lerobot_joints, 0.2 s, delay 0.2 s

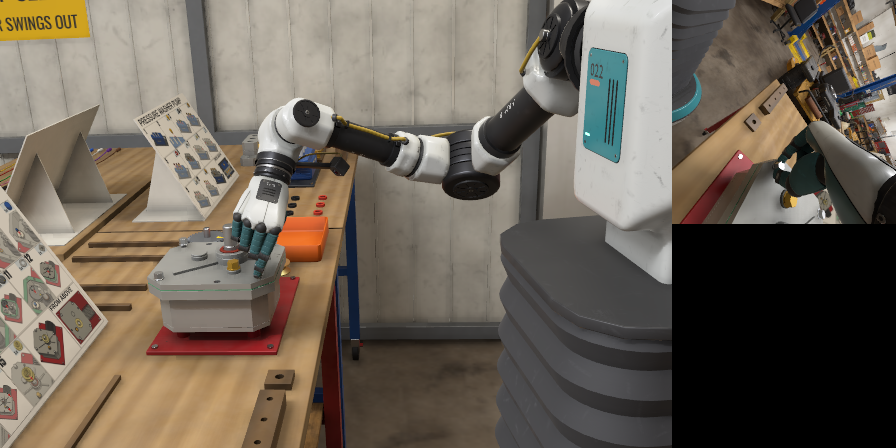R joints 13 47 105 80 -85 -73, 452 -343 1021, 30 -4 -95, 11 99 0, 0, tips 15 36 124, 16 58 126, 6 44 63, -10 41 56, -22 41 51. Torso joints 462. Base. Camera 414 702 1442, -8 -94 -32, -99 10 -4
{"j1.pos": 12.9, "j2.pos": 47.2, "j3.pos": 105.2, "j4.pos": 80.5, "j5.pos": -85.1, "j6.pos": -72.6, "grip.pos": 0, "thumb_x.pos": 14.9, "thumb_y.pos": 35.8, "thumb_z.pos": 124.0, "index_x.pos": 15.7, "index_y.pos": 58.1, "index_z.pos": 125.6, "middle_x.pos": 6.5, "middle_y.pos": 44.3, "middle_z.pos": 63.0, "ring_x.pos": -10.2, "ring_y.pos": 41.2, "ring_z.pos": 56.3, "little_x.pos": -21.7, "little_y.pos": 41.1, "little_z.pos": 51.2, "t1.pos": 461.9, "forward.pos": 0.0, "left.pos": 0.0, "turn_left.pos": 0.0}

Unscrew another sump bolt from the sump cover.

{"j1.pos": 16.4, "j2.pos": 45.3, "j3.pos": 101.3, "j4.pos": 82.4, "j5.pos": -91.4, "j6.pos": -79.5, "grip.pos": 1, "thumb_x.pos": 17.0, "thumb_y.pos": 51.9, "thumb_z.pos": 118.5, "index_x.pos": 19.4, "index_y.pos": 41.6, "index_z.pos": 118.8, "middle_x.pos": 6.5, "middle_y.pos": 45.3, "middle_z.pos": 62.3, "ring_x.pos": -10.1, "ring_y.pos": 43.2, "ring_z.pos": 55.5, "little_x.pos": -21.6, "little_y.pos": 42.0, "little_z.pos": 50.3, "t1.pos": 461.9, "forward.pos": 0.0, "left.pos": 0.0, "turn_left.pos": 0.0}
